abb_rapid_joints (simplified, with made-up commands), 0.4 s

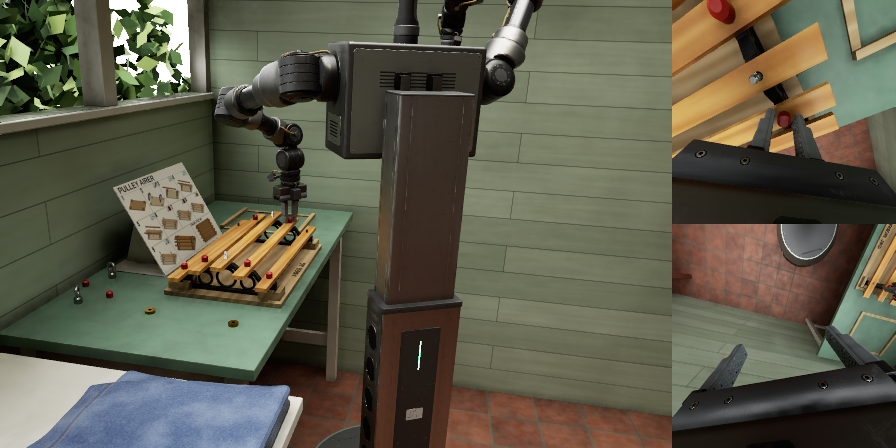R joints -21 146 38 117 -63 45 159, 429 -318 563, 0 0 -100, 0 100 0, 110. L joints 74 24 -107 88 -66 -13 -4, 501 196 96, 0 0 -100, 40 -92 0, 26. Torso joints 936. Base. Camera -1274 554 642, 92 -27 -30, -27 -96 3
T_ROB_R: MoveAbsJ [-21.4,146.4,37.9,117.0,-62.6,44.7,158.5], v10, fine, tool0;
T_ROB_R: g_MoveTo 110.0;
T_ROB_L: MoveAbsJ [74.4,24.2,-107.3,87.6,-65.5,-13.5,-3.8], v10, fine, tool0;
T_ROB_L: g_MoveTo 26.4;
Set_torso [935.7];
Set_base [0.0,0.0,0.0];

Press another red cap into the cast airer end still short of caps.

T_ROB_R: MoveAbsJ [-21.5,146.4,37.9,117.0,-62.5,44.7,158.5], v10, fine, tool0;
T_ROB_L: MoveAbsJ [74.8,24.4,-107.1,88.2,-66.1,-13.3,-3.3], v10, fine, tool0;
T_ROB_L: g_MoveTo 36.0;
